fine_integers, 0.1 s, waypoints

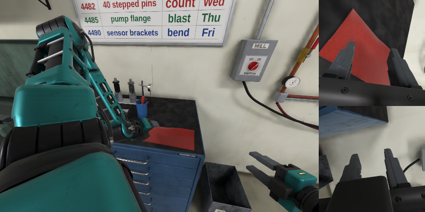R 488 91 107, 38 87 -33, 24 25 94, 42. L 314 459 78, 75 35 -56, 66 -37 65, 56. Camera 92 74 468, 49 70 -51, 82 -57 0
48765,9065,10651,6411,23447,17163,4171,31359,45908,7834,20274,16247,13370,5558

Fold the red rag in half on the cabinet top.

49477,8086,11366,6313,23507,17202,4171,32102,45433,7983,21337,15823,13450,5558
